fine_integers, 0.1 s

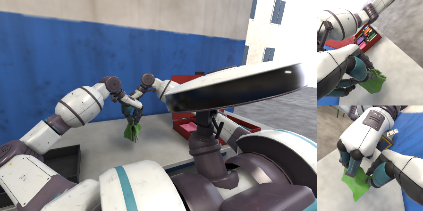R 797 27 1032, 7 2 -100, 0 100 2, 3, tips 23 39 155, 31 64 155, 5 61 155. L 715 28 1031, 19 -2 -98, 0 100 -2, 4, tips 20 -42 154, 31 -65 155, 6 -68 156. Base. Camera -69 235 1361, 87 -40 -28, -41 -91 2
79723,2661,103170,47,30724,279,347,2323,3888,15475,3082,6404,15533,493,6145,15487,71476,2762,103077,-20,29553,-282,440,2041,-4191,15406,3124,-6512,15495,595,-6828,15603,0,0,0

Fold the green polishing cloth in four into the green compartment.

79761,2635,103145,28,30711,276,0,2348,6569,14582,2896,4756,14845,609,5426,15130,71437,2785,103102,-33,29547,-272,0,2344,-6588,14608,2959,-5197,14968,631,-5864,15159,0,-194,0
